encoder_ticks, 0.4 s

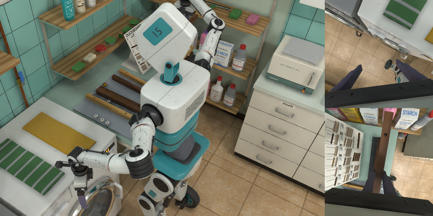R joints 140 73 -124 60 -86 109 70, 392 -633 1129, 0 -1 -100, -100 -7 0, 24. L joints 55 136 -78 130 100 -64 35, 150 517 947, 0 0 -100, 64 -77 -1, 128. Torso joints 388. Base. Camera -519 990 2254, 38 -60 -71, -82 -57 5
3643,2880,640,2734,1066,3293,2840,24,2672,3590,1156,3530,3189,1319,2447,128,388,0,0,2048

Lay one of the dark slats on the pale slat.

3616,2917,639,2780,1060,3254,2859,0,2672,3590,1156,3529,3189,1320,2446,128,388,0,0,2048
